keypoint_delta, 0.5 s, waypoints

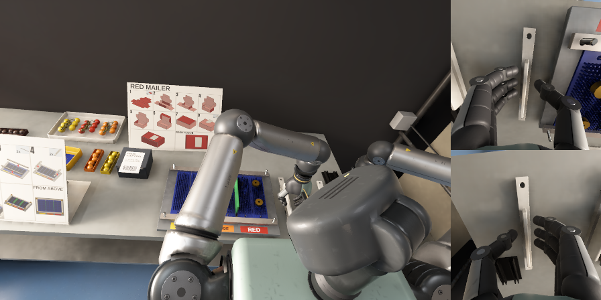R 518 772 553, -5 100 0, -100 -5 1, 28, tips 0 -24 145, 23 21 147, 0 22 146, -23 21 147. L 341 772 556, 5 100 -1, -100 5 -1, 27, tips 0 24 145, 23 -22 146, 0 -21 146, -23 -22 147. Base. Camera 806, 7 68 73, 99 -11 0

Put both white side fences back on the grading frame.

R499526499490499500511500501t500506498i500495498m500495499r500496499 L502527502508499501491500501t500494499i500504499m500504499r500505499 B500500500
